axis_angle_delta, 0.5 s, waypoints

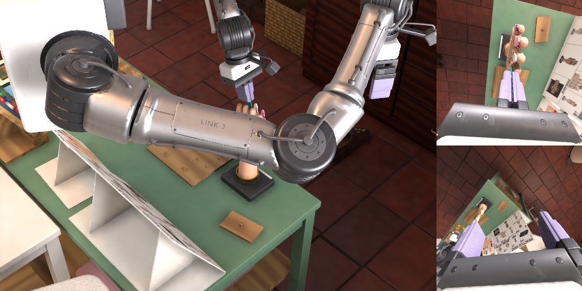R 590 -122 560, 0 0 -100, 0 -100 0, 94. L 394 170 299, 14 -20 -97, -82 -57 0, 1. Camera 157 -1083 1350, 9 71 -69, 99 -14 -2

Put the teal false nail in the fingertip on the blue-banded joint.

left position: -0.1 -0.2 0.0; rotation: 0.06 0.97 0.25 0.1; gripper: 0.0
